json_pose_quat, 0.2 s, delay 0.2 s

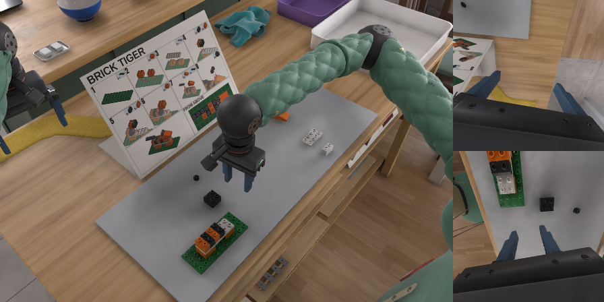R 558 44 89, 0 0 -100, 96 28 0, 44. L 821 367 266, 0 0 -100, 0 100 0, 110. Camera 126 427 829, 52 -42 -74, -64 -76 -2
{"right": {"position": [0.558, 0.044, 0.089], "rotation": [0.001, -0.600, -0.800, -0.001], "gripper": 0.044}, "left": {"position": [0.821, 0.367, 0.266], "rotation": [0.001, 0.000, -1.000, 0.000], "gripper": 0.110}}

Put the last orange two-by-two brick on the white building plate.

{"right": {"position": [0.595, -0.032, 0.088], "rotation": [-0.002, -0.556, -0.831, 0.000]}, "left": {"position": [0.821, 0.367, 0.265]}}
